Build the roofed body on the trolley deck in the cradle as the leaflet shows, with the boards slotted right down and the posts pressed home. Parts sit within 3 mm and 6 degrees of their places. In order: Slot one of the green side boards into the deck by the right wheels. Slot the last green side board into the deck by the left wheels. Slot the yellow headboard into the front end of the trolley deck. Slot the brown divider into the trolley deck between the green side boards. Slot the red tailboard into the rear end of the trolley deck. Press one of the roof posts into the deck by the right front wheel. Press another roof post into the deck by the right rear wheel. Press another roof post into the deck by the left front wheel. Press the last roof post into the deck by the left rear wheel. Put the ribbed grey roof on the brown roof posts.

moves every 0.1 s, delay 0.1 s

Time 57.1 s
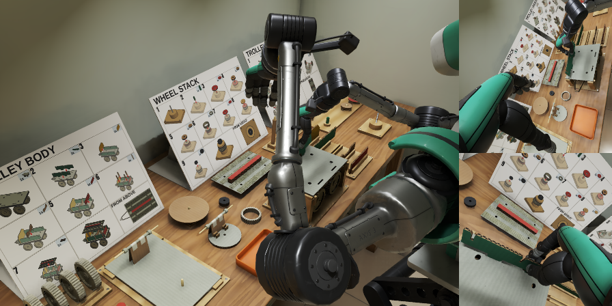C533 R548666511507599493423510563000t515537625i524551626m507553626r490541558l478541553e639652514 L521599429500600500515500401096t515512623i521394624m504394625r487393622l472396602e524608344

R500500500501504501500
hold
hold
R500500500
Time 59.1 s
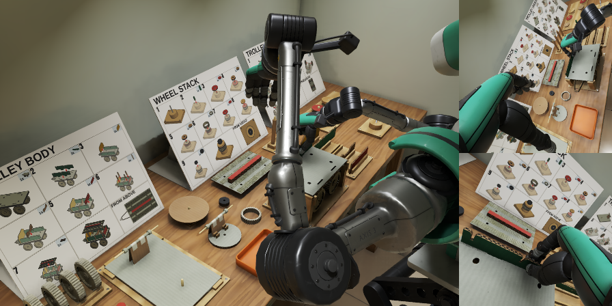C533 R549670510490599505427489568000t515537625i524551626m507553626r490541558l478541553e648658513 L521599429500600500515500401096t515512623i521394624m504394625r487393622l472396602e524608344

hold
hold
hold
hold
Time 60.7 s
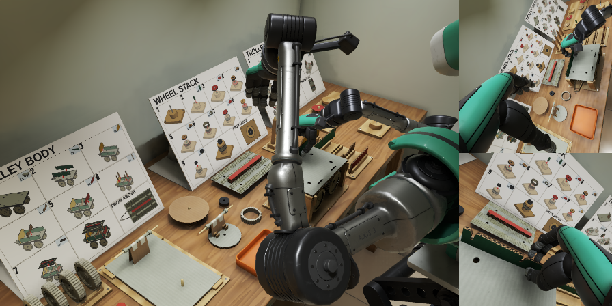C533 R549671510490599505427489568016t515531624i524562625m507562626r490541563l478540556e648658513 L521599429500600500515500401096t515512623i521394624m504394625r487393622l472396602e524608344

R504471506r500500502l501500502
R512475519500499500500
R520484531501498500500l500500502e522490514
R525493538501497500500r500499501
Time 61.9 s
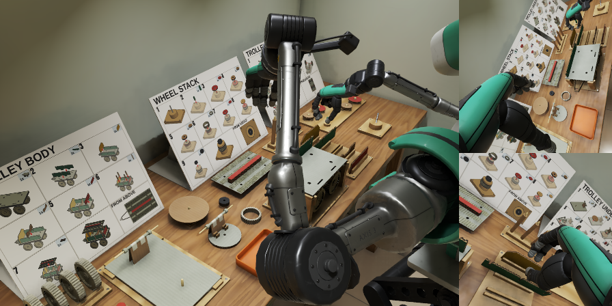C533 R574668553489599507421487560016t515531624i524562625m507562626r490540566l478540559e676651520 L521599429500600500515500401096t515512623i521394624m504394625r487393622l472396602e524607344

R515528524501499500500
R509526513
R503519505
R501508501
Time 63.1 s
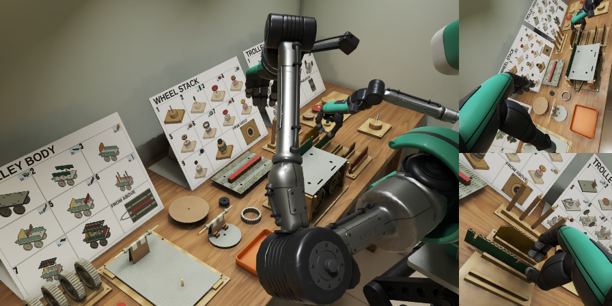C533 R579688562489599508421486559016t515531624i524562625m507562626r490540566l478540559e684654517 L521599429500600500515500401096t515512623i521394624m504394625r487393622l472396602e524607344

R500513500
R500507499
hold
R500500500
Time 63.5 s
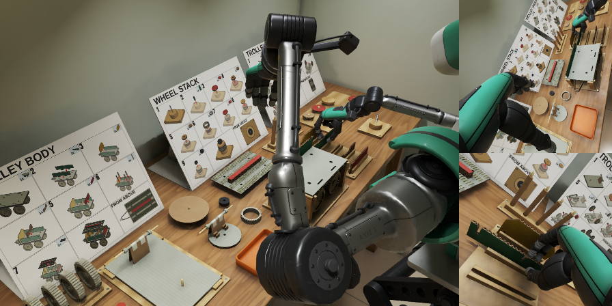C533 R579692561489599508421486559016t515531624i524562625m507562626r490540566l478540559e684655516 L521599429500600500515500401096t515512623i521394624m504394625r487393622l472396602e524607344

hold
hold
Rt500504500i500496500m500494499
hold
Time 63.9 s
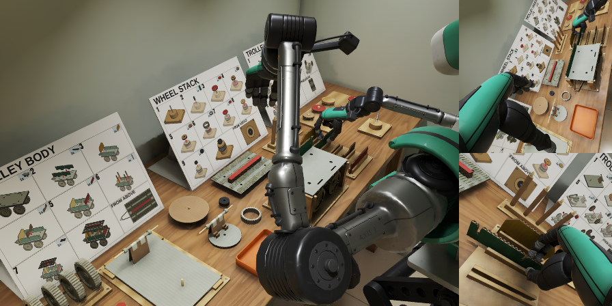C533 R579692562489599508421486559014t515532624i524562625m507561626r490540566l478540559e684655516 L521599429500600500515500401096t515512623i521394624m504394625r487393622l472396602e524607344

Ri500496500m500494499
Rt500503500i500495500m500495500
Rt500503500
Ri500495500m500496500
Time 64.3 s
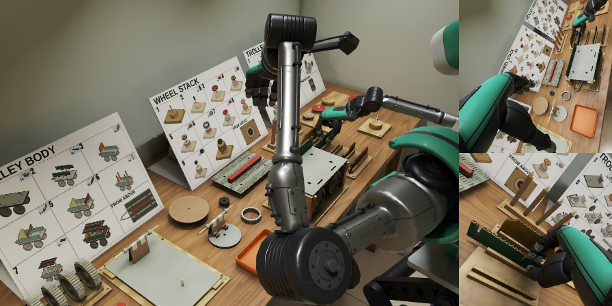C533 R579692562489599508421486559004t515536624i524556625m507554625r490540566l478540559e684655516 L521599429500600500515500401096t515512623i521394624m504394625r487393622l472396602e524607344

Rt500499500i500495500m499500500
Rt500502499i500499499m499499499
Rt501506498i499499498m499497498r500500497l501500498
Rt501507498i499500499
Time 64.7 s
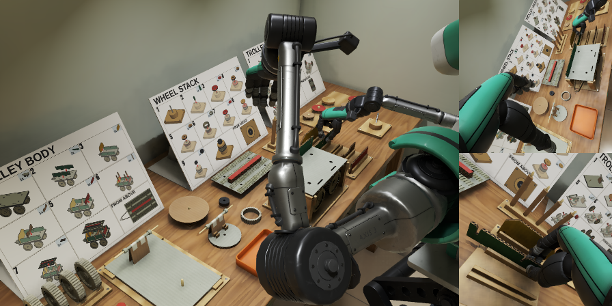C533 R579692562489599508421486559002t515536624i524553625m506553625r490540566l478540559e684655516 L521599429500600500515500401096t515512623i521394624m504394625r487393622l472396602e524607344

R500495500m500497499r500500497l501500497
R500486500t500505499i500498500r500500497
R500474500r500500497l500500498
R500464500r500500497l500500498
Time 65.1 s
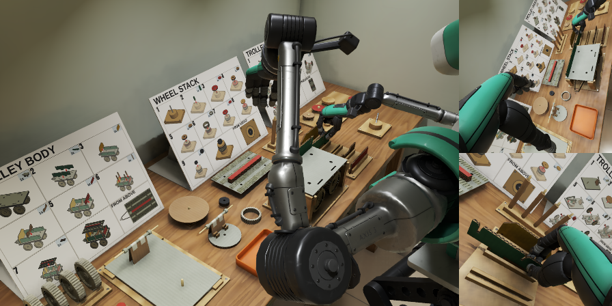C533 R579688562489599508421486559001t515537624i524554625m506553625r490540562l479540556e684655516 L521599429500600500515500401096t515512623i521394624m504394625r487393622l472396602e524607344

R500456500
R500449500m500497499r500501498l500501498
R501447499
R501446496499500499500
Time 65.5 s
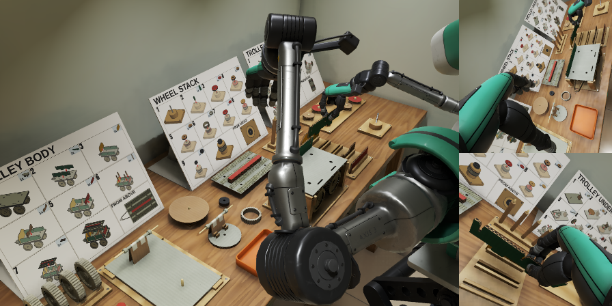C533 R579665561489599508421486559001t515537624i524554625m506553625r490540559l478541553e681648521 L521599429500600500515500401096t515512623i521394624m504394625r487393622l472396602e524607344

R503457484498500497500r500501499
R505475466496500494500e495489507
R507489454494500492500
R508497449494500491500
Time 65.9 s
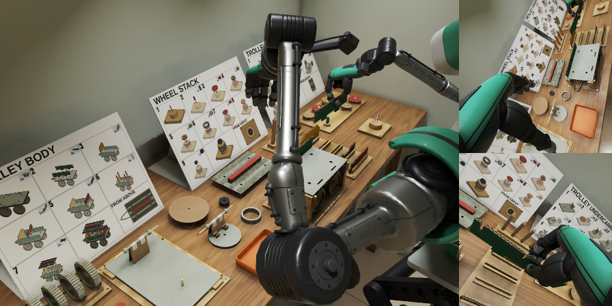C533 R582652548496600503420495560001t515537624i524554625m506553625r490541558l478541553e679643524 L521599429500600500515500401096t515512623i521394624m504394625r487393622l472396602e524607344

R506501447494500492500
R504503446494500492500
R497506448495500494500
R488509452497500496500
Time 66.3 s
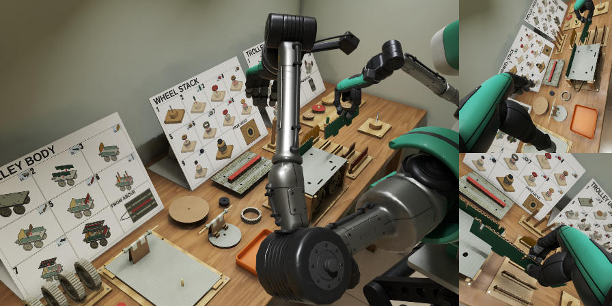C533 R584653528506600497420507560001t515537624i524554625m506553625r490541558l478541553e675644524 L521599429500600500515500401096t515512623i521394624m504394625r487393622l472396602e524607344

R482512455
R479513457
R477513458e468506495
R477512458e469497498
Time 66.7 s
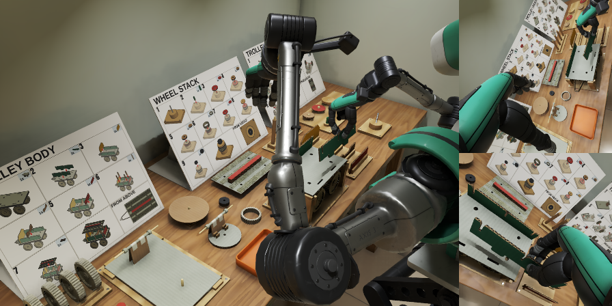C533 R576658508508600495420510560001t515537624i524554625m506553625r490541558l478541553e663648523 L521599429500600500515500401096t515512623i521394624m504394625r487393622l472396602e524607344

R481513465e475497497
R488514477499500500500e485502495
R494513487
R498510495
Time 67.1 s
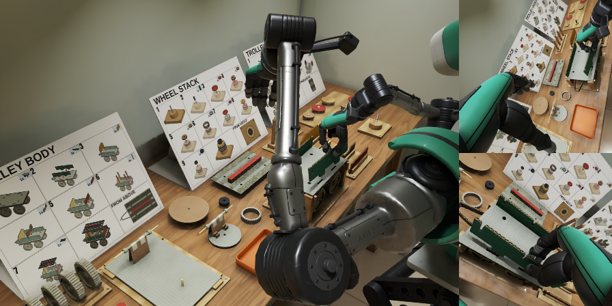C533 R569664495509599495421510560001t515537624i524554625m506553625r490541558l478541553e653648521 L521599429500600500515500401096t515512623i521394624m504394625r487393622l472396602e524607344

R500506500
Rm500496498r500501499
hold
hold
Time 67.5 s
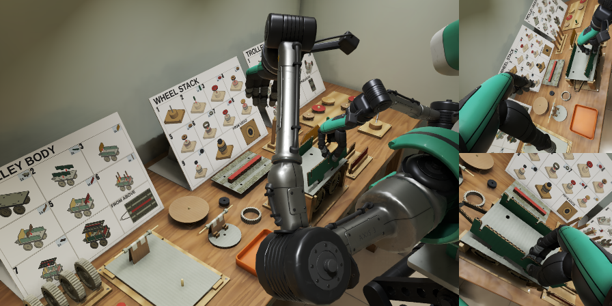C533 R569666495509599494421510560001t515537624i524554625m507552625r490542558l478541553e653650520 L521599429500600500515500401096t515512623i521394624m504394625r487393622l472396602e524608344

R499500501500496500500
R498501501499494500500
R499503501499496500500
R500505501
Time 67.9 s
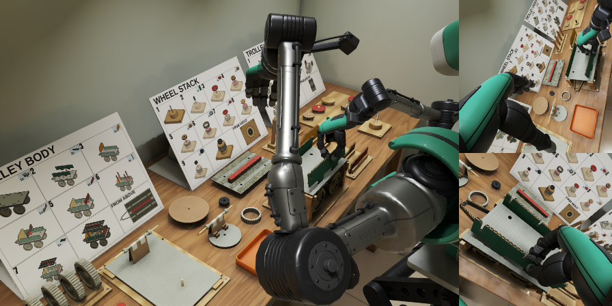C533 R568666495509599494417511555001t515537624i524554625m507552625r490542558l478541553e654650521 L521599429500600500515500401096t515512623i521394624m504394625r487393622l472396602e524608344

R500505501
R499503501
R497501502
R496501503
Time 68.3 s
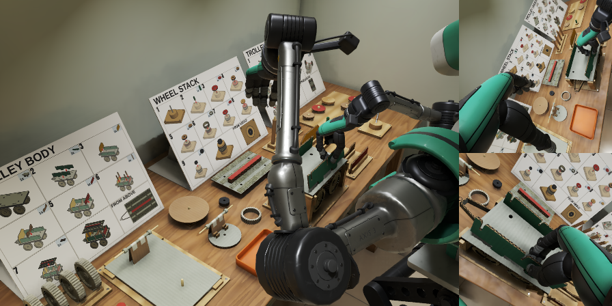C533 R568668496509599494417511555001t515537624i524554625m507552625r490542558l478541553e655650520 L521599429500600500515500401096t515512623i521394624m504394625r487393622l472396602e524608344

R496501503
R497500503501500500500
R501500499503500504500
R506501495506500508500
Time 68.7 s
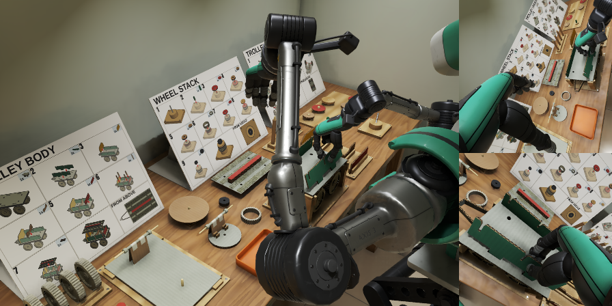C533 R567668497507600496417508555001t515537624i524554625m507552625r490542558l478541553e655650520 L521599429500600500515500401096t515512623i521394624m504394625r487393622l472396602e524608344

R509502494508500510500
R509502494508500510500
R506504495505500507500
R503504498502500503500
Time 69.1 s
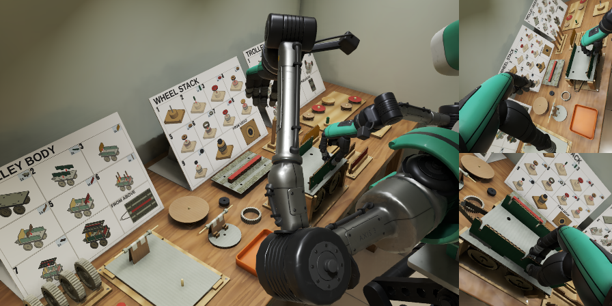C533 R569669495494600506417492555001t515537624i524554625m507552625r490542558l478541553e661652520 L521599429500600500515500401096t515512623i521394624m504394625r487393622l472396602e524608344

R501504499501500501500
R500504500
hold
hold
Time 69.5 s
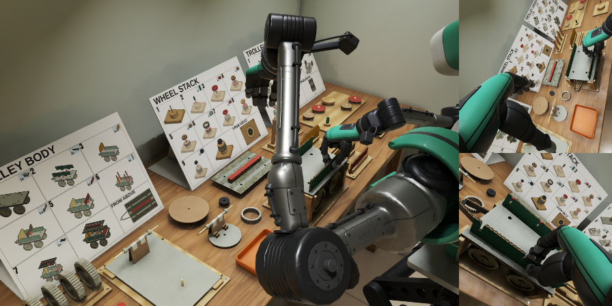C533 R570671494493599507417490555000t515537624i524553625m507552625r490542558l478541553e663653520 L521599429500600500515500401096t515512623i521394624m504394625r487393622l472396602e524607344

hold
Rt501504499i500499500m499497499
Rt500501500i500499500m500499500
Rt500499500i500501500m500501500
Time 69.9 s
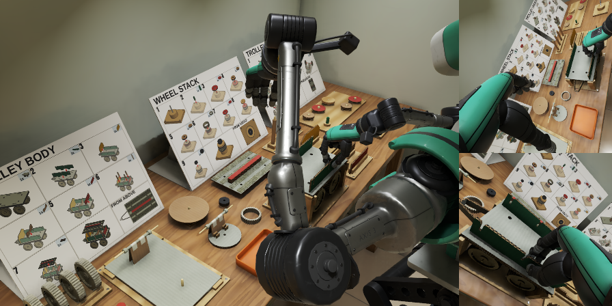C533 R570671494493599507417490555001t515537624i524554625m506552625r490542558l478541553e663653520 L521599429500600500515500401096t515512623i521394624m504394625r487393622l472396602e524608344

Rt500499500m500501500
Rt500498500i500502500m500502500
Rt500497500i500503500m500503500
Rt500495500i500507500m500507500r500500501l500500501
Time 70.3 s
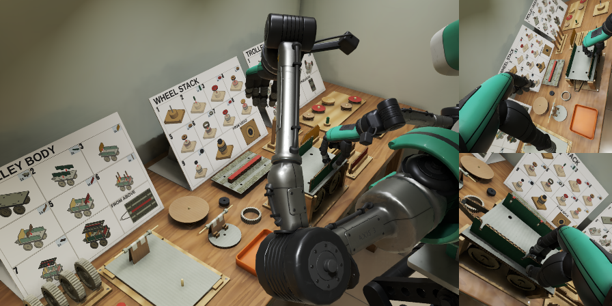C533 R570671495493599507417490555004t515535624i524555625m506554625r490542558l478541553e663653520 L521599429500600500515500401096t515512623i521394624m504394625r487393622l472396602e524608344

Rt500497500m500507500r500500503l500499503
Rt500499500r500500504l500499504
Rr500500504l501499504
R500497500m500501500r500500502l501499503
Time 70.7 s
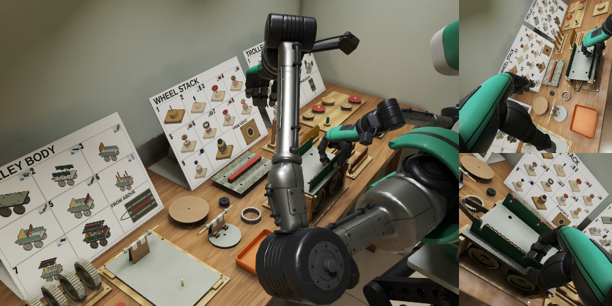C533 R570671495493599507417490555015t515532624i524561625m506561625r490542562l478540557e663653520 L521599429500600500515500401096t515512623i521394624m504394625r487393622l472396602e524608344

R500486500r500500502l500500502
R500474502r500500502l500500502
R500471512l500500501
R499476525r500499501e505485509
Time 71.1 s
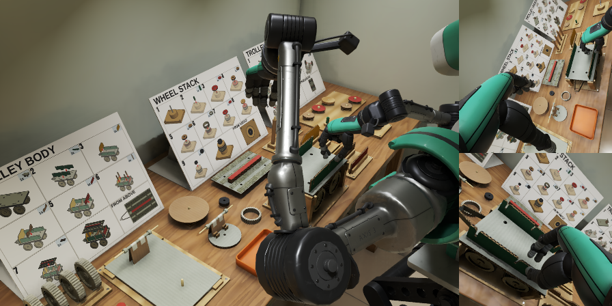C533 R570662497493599507417490555015t515532624i524562625m506562625r490542564l478539559e661650522 L521599429500600500515500401096t515512623i521394624m504394625r487393622l472396602e524608344

R499487538500501501500
R499496547r500499501
R500501550500501501500
R499500550500502502500r500499501
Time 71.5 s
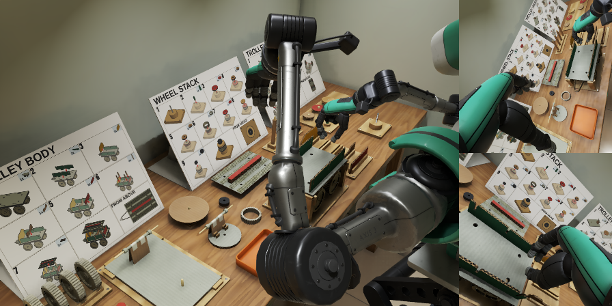C533 R569659513492599507418490556015t515532624i524562625m506562625r490541565l478539559e666646524 L521599429500600500515500401096t515512623i521394624m504394625r487393622l472396602e524607344

R498501550
R498504550501501501500
R498507550501501501500
R499510549501502502500
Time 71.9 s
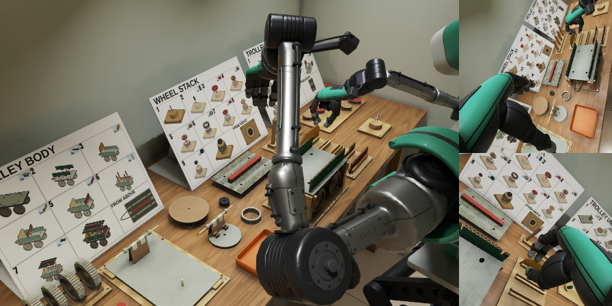C533 R568661538491599507419488557015t515532624i524562625m506562625r490540566l479539559e673644525 L521599429500600500515500401096t515512623i521394624m504394625r487393622l472396602e524607344

R499513548e505497501
R499518545
R499522540500501501500
R499525534
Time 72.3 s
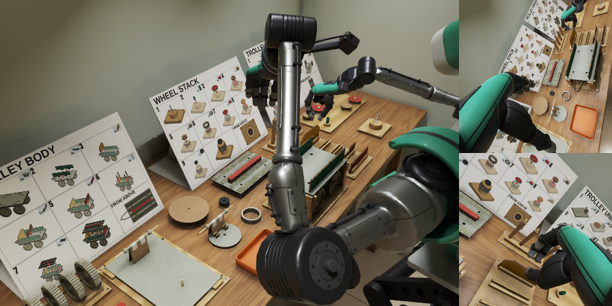C533 R567667556490599508420487559015t515532624i524562625m506562625r490540566l479539559e674643525 L521599429500600500515500401096t515512623i521394624m504394625r487393622l472396602e524607344

R500525522501501501500
R500523509
R500514502
hold
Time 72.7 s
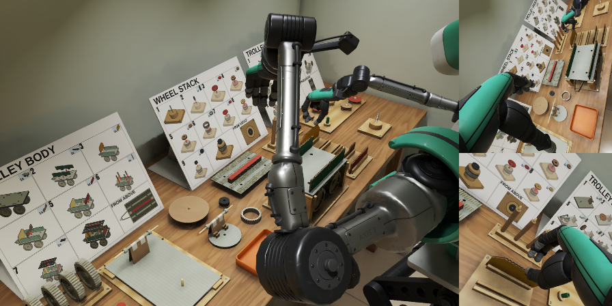C533 R567677564489599508421486559015t515532624i524562625m506562625r490540566l479539559e673645524 L521599429500600500515500401096t515512623i521394624m504394625r487393622l472396602e524607344

hold
hold
R500510500
R500519501
R500523500
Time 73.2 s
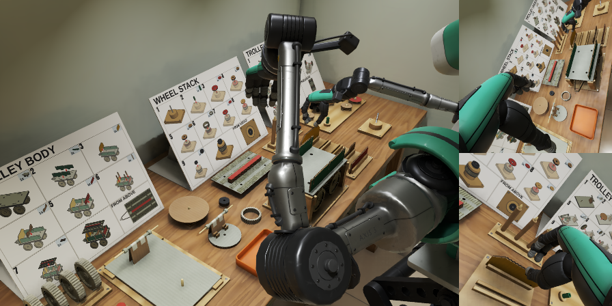C533 R567679564489599508421486559015t515532624i524562625m506562625r490540566l479539559e673646524 L521599429500600500515500401096t515512623i521394624m504394625r487393622l472396602e524607344

R500522499
R500517499
R500511500
hold
